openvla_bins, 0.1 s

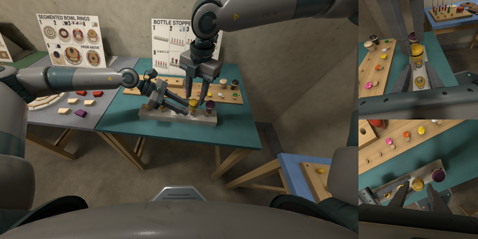R 64 -86 490, 0 59 80, 76 53 -39, 53. L 30 -51 543, 84 40 37, -12 80 -59, 42. Base. Camera 471, 0 -59 -80

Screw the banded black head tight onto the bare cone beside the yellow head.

137 119 127 128 106 100 106 119 125 127 128 128 128 83 128 128 128
